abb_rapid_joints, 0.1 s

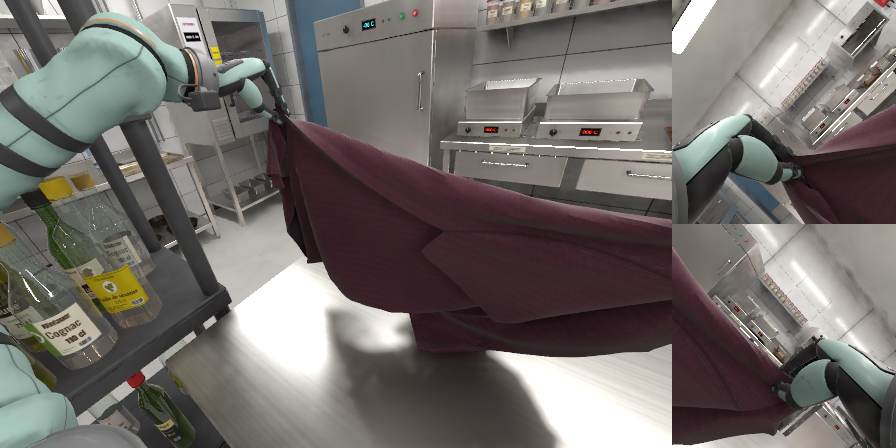R joints 96 50 -42 127 91 -140 128, 520 -89 333, 53 -1 -85, 85 -1 53, 0, tips 13 37 102, 17 49 105, 5 48 105. L joints 92 121 -45 112 105 -54 46, 494 413 453, 62 0 -79, -79 1 -62, 0, tips 13 -28 106, 18 -41 105, 3 -41 106. Torso joints 181. Base. Head 38 20. Camera 182 59 503, 65 58 -49, 60 -79 -13
T_ROB_R: MoveAbsJ [95.6,50.5,-42.1,126.8,91.4,-139.6,127.5], vmax, fine, tool0;
T_ROB_R: g_MoveTo 0.0;
T_ROB_R: Set_thumb [13.3,37.2,102.1];
T_ROB_R: Set_index [16.9,48.5,104.8];
T_ROB_R: Set_middle [5.1,48.4,104.8];
T_ROB_L: MoveAbsJ [91.6,120.8,-45.4,111.7,104.6,-54.4,46.1], vmax, fine, tool0;
T_ROB_L: g_MoveTo 0.0;
T_ROB_L: Set_thumb [12.9,-28.3,106.0];
T_ROB_L: Set_index [17.9,-40.5,104.9];
T_ROB_L: Set_middle [3.5,-40.9,106.1];
Set_torso [180.8];
Set_base [0.0,0.0,0.0];
Set_head [37.9,20.1];

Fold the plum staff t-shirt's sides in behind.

T_ROB_R: MoveAbsJ [95.5,50.5,-42.1,126.7,91.4,-139.5,127.5], vmax, fine, tool0;
T_ROB_R: Set_thumb [17.3,63.4,86.4];
T_ROB_R: Set_index [16.6,26.8,93.6];
T_ROB_R: Set_middle [4.4,37.3,99.0];
T_ROB_L: MoveAbsJ [91.5,120.7,-45.4,111.6,104.6,-54.4,46.1], vmax, fine, tool0;
T_ROB_L: Set_thumb [13.0,-39.1,103.0];
T_ROB_L: Set_index [17.4,-37.3,103.5];
T_ROB_L: Set_middle [3.7,-37.8,104.4];
Set_base [-45.7,0.0,-0.1];
Set_head [37.7,20.3];
